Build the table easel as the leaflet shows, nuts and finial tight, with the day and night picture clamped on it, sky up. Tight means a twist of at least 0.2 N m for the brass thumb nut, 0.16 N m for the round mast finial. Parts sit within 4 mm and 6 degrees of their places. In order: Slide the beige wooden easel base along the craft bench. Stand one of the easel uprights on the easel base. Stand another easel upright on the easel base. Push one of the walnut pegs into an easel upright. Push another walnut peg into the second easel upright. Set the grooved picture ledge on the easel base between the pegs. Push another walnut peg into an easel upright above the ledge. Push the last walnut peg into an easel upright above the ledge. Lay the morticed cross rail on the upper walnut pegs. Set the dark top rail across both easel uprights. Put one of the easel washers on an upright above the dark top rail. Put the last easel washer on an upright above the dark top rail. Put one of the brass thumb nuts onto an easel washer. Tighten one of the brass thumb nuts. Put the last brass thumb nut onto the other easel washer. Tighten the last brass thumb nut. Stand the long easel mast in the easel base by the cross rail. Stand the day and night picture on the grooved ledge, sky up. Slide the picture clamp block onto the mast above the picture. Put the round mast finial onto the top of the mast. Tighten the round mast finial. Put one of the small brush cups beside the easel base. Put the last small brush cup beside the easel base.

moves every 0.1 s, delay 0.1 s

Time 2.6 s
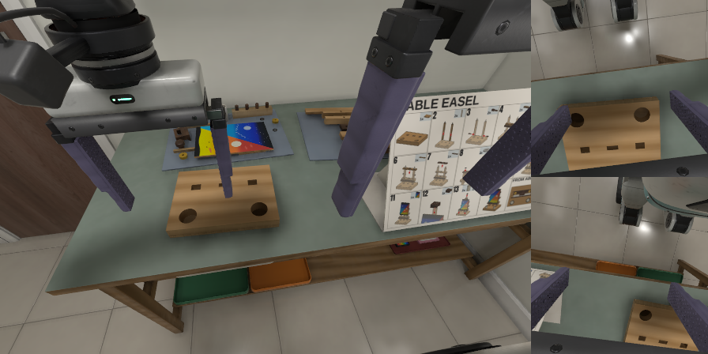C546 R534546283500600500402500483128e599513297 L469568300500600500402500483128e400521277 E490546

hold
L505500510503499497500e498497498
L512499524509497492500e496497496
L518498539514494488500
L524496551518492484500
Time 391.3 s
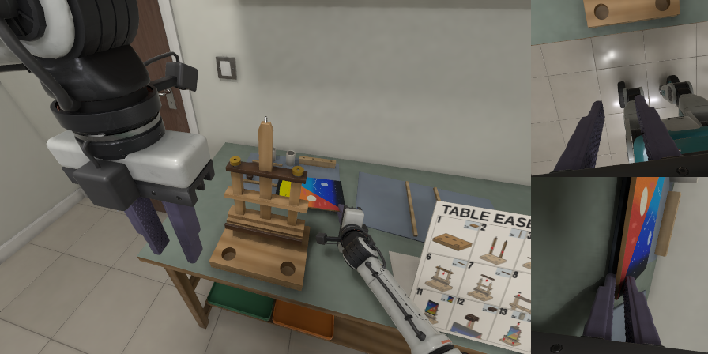C540 R567651381517542589507409541012e573609249 L470573292500600500597500476040e396519299 E515540

R501480502
R501475504
R501474506499500500495
R501479506e508492509
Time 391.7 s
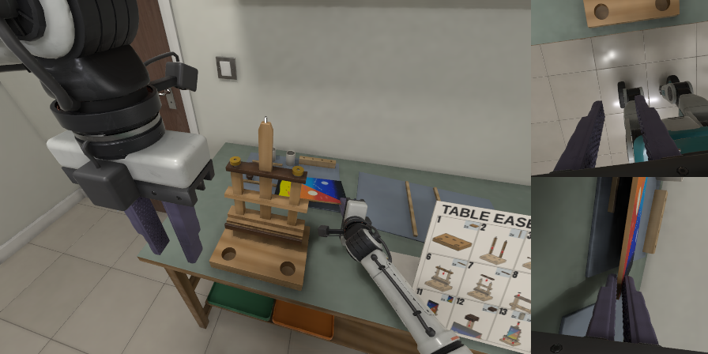C540 R567642382517541590507409540008e575609249 L470573292500600500597500476040e396518299 E515540

R501484506e507492508
R500491504
R500496501
R500499500500500500490
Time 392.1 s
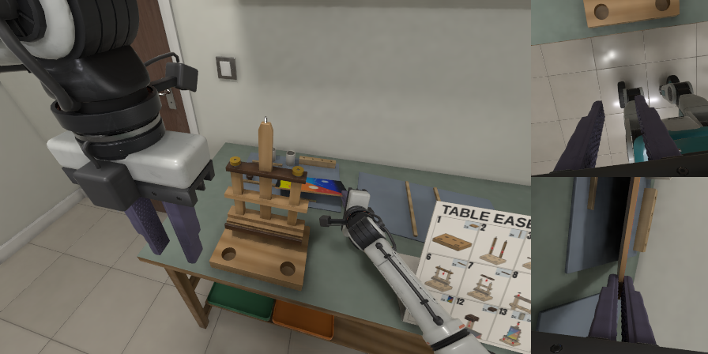C540 R567637384517542589507409542006e578606252 L470574292500600500597500476040e396519299 E515540

hold
R500500500
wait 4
R500499500
hold
hold
hold
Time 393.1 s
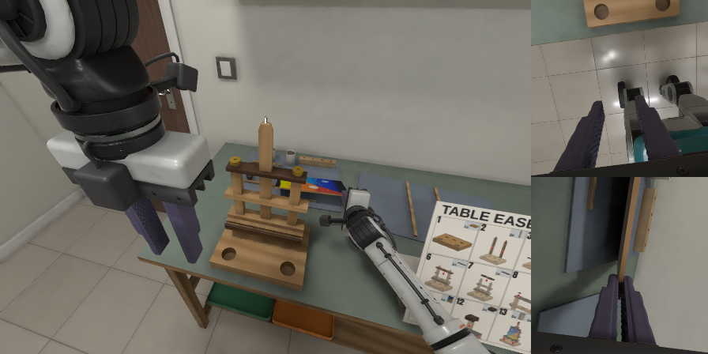C540 R567636384517542589507409542006e578606252 L470574292500600500597500476040e396519299 E515540

R500490500
R500480500
R500472501
R500470500
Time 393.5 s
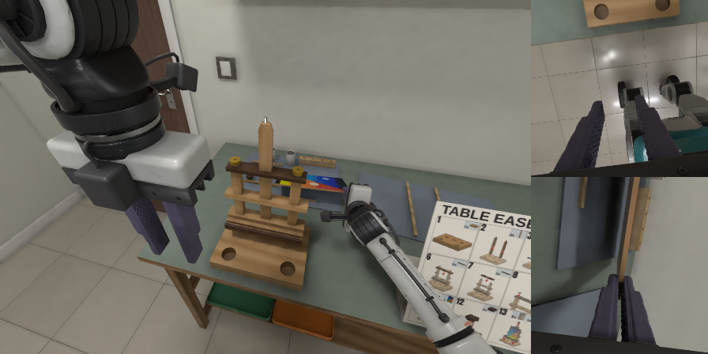C540 R567631384517543589507410542006e579605253 L470574292500600500597500476040e396519299 E515540

R500472500e508494504
R500478500e507494504
R500488501
R500496500
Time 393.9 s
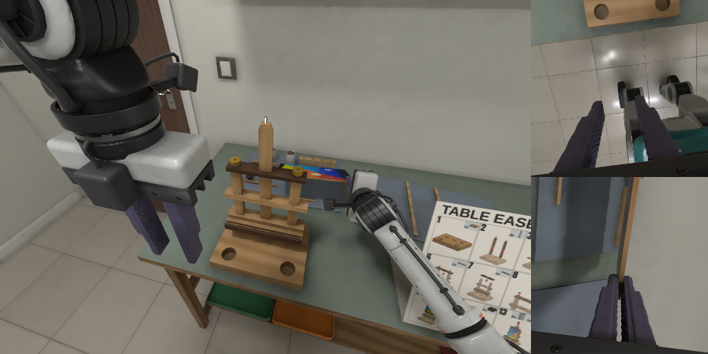C540 R567620384517543589507409542006e582603254 L470574292500600500597500476040e396519299 E515540

hold
hold
R500483505505496496500
R501465509509491490500
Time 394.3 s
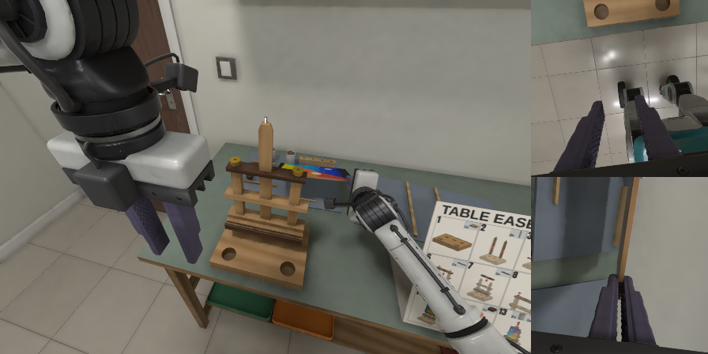C540 R567620384516542589506409541006e582603254 L470574292500600500597500476040e396519299 E515540

R501452511512488487500e523487502
R502447511513486485500e528483502
R501445508513485483500e531479501
R501444503513485482500
